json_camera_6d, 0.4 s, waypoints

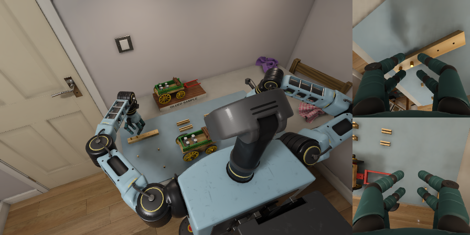R 356 -56 883, -9 42 90, 87 -41 27, 24, tips 19 -20 131, 19 20 131, -19 20 131, -19 -20 131. L -225 72 990, 6 75 66, 98 8 -19, 21, tips 19 19 131, 19 -18 131, -19 -18 131, -19 18 131. Base. Camera 1629, -8 -67 -74
{"right": {"position": [0.356, -0.056, 0.883], "rotation": [-0.485, -0.811, 0.328, 0.870, -0.410, 0.274], "gripper": 0.024, "thumb": [0.019, -0.020, 0.131], "index": [0.019, 0.020, 0.131], "middle": [-0.019, 0.020, 0.131], "ring": [-0.019, -0.020, 0.131]}, "left": {"position": [-0.225, 0.072, 0.990], "rotation": [0.195, -0.659, 0.726, 0.979, 0.083, -0.188], "gripper": 0.021, "thumb": [0.019, 0.019, 0.131], "index": [0.019, -0.018, 0.131], "middle": [-0.019, -0.018, 0.131], "ring": [-0.019, 0.018, 0.131]}, "base": [0.000, 0.000, 0.000]}

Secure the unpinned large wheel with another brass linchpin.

{"right": {"position": [0.356, -0.056, 0.883], "rotation": [-0.485, -0.811, 0.328, 0.870, -0.410, 0.274], "gripper": 0.024, "thumb": [0.019, -0.021, 0.131], "index": [0.019, 0.020, 0.131], "middle": [-0.019, 0.020, 0.131], "ring": [-0.019, -0.019, 0.131]}, "left": {"position": [-0.221, 0.090, 1.009], "rotation": [0.194, -0.664, 0.722, 0.979, 0.086, -0.184], "gripper": 0.021, "thumb": [0.019, 0.019, 0.131], "index": [0.019, -0.018, 0.131], "middle": [-0.019, -0.018, 0.131], "ring": [-0.019, 0.018, 0.131]}, "base": [0.000, 0.000, 0.000]}
